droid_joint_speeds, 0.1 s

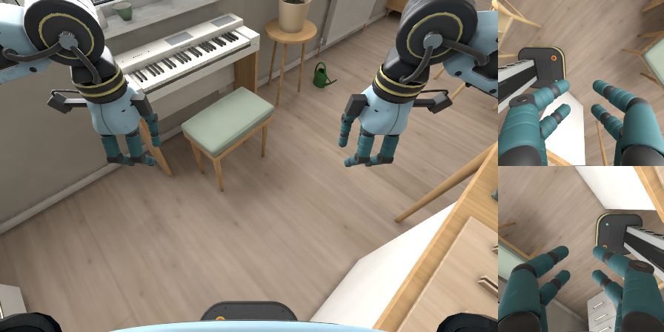R joints 90 58 -74 121 -82 104 64, 398 -199 241, -1 0 -100, -100 0 1, 29, tips 19 -23 131, 19 23 131, -19 23 131, -19 -23 131. L joints 108 59 -93 121 -76 95 63, 399 201 240, 0 0 -100, 100 0 0, 28, tips 19 22 131, 19 -22 131, -19 -22 131, -19 22 131. Torso joints 731. Base. Head 0 55. Camera 128 2 580, 57 0 -82, 0 -100 0

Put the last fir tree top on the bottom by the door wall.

[0.00, -0.01, -0.01, -0.03, -0.01, 0.00, -0.01, 0.73, 0.000, 0.000, 0.000, 0.000, 0.000, 0.000, 0.000, 0.000, 0.000, 0.000, 0.000, 0.000, -0.01, -0.01, 0.00, -0.02, 0.00, 0.00, -0.02, 0.75, 0.000, 0.000, 0.000, 0.000, 0.000, 0.000, 0.000, 0.000, 0.000, 0.000, 0.000, 0.000, 0.000, -0.204, -0.185, 0.00, 0.00, 0.00]
